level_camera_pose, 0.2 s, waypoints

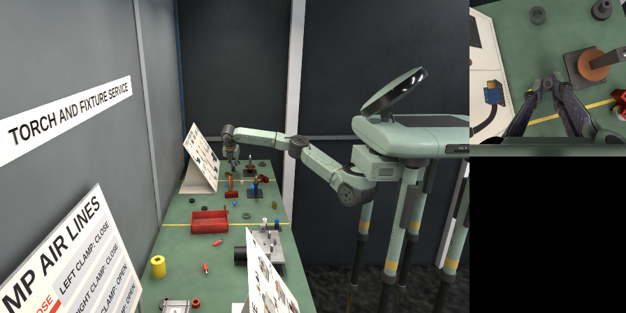R -11 673 1633, 11 91 41, 97 0 -26, 16. Base. Camera 730, 0 35 94, 100 1 0
R497668658511591541597500474016 B500500500

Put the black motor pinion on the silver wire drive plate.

R497667657511591540597500475008
